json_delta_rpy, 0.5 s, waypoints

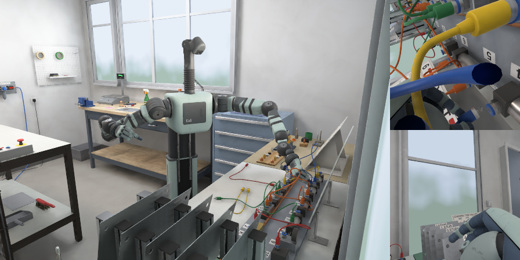R 446 -389 318, 56 72 -41, 81 -38 46, 17, tips 12 19 105, 13 60 105, 5 37 62, -8 34 55. L 724 308 100, 68 51 -53, -59 80 1, 3, tips 14 -27 105, 14 -49 106, 5 -37 52, -8 -36 46. Base. Camera 1555 -588 632, -90 37 -25, 38 92 -1

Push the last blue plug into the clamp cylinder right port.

{"right": {"position": {"x": -0.2, "y": 0.6, "z": 0.3}, "grip": 0.19, "thumb": {"thumb_x": -0.1, "thumb_y": -0.3, "thumb_z": 0.1}, "index": {"index_x": -0.6, "index_y": 0.1, "index_z": -0.4}, "middle": {"middle_x": 0.0, "middle_y": 0.1, "middle_z": 0.2}, "ring": {"ring_x": 0.0, "ring_y": 0.0, "ring_z": 0.1}}, "left": {"position": {"x": 0.7, "y": 6.7, "z": -0.8}, "rotation": {"roll": 0.5, "pitch": -0.7, "yaw": 0.0}, "grip": 0.00, "thumb": {"thumb_x": -0.1, "thumb_y": -13.0, "thumb_z": -4.4}, "index": {"index_x": 1.2, "index_y": 13.2, "index_z": -5.3}, "middle": {"middle_x": -0.1, "middle_y": -0.1, "middle_z": 0.9}, "ring": {"ring_x": 0.0, "ring_y": 0.0, "ring_z": -0.1}}, "base": {"forward": -0.1, "left": -0.1, "turn_left": 0.0}}
